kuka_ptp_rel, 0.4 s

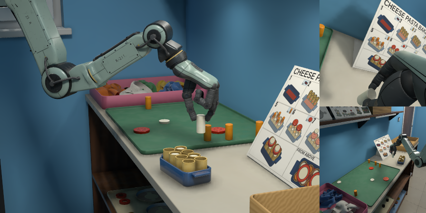R joints 63 16 105 5 -86 -7, 372 -493 139, -1 2 -100, 58 -81 -2, 10, tips 19 34 148, 21 73 150, 8 54 76, -13 51 67. Torso joints 755. Base. Camera -686 -1455 501, 66 71 -23, 73 -68 -2

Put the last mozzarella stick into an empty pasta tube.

PTP_REL {A1 8.66, A2 1.28, A3 -1.90, A4 2.97, A5 0.07, A6 -4.85}
GRIP(0.0)
